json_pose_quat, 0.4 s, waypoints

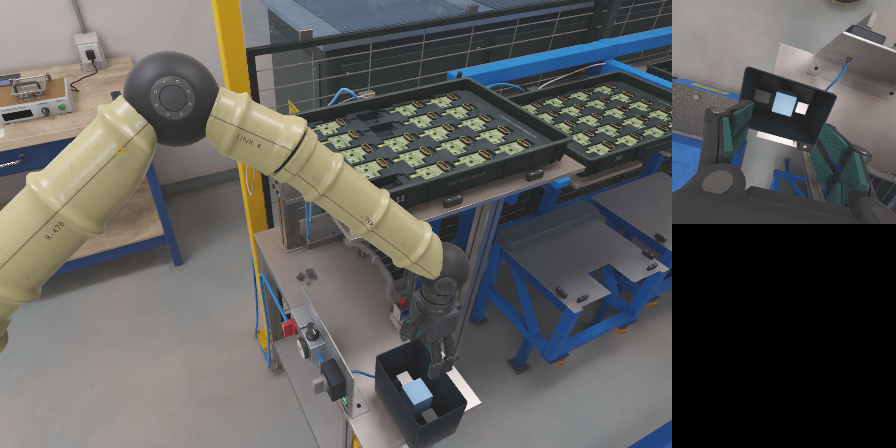R 560 -827 231, -1 -1 -100, 70 71 -1, 84. Camera -2 -836 1007, 72 25 -64, 33 -94 0
{"arm": {"position": [0.560, -0.827, 0.231], "rotation": [0.001, -0.381, -0.925, 0.004], "gripper": 0.084}}

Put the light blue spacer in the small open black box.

{"arm": {"position": [0.560, -0.827, 0.267], "rotation": [0.001, -0.380, -0.925, 0.005]}}
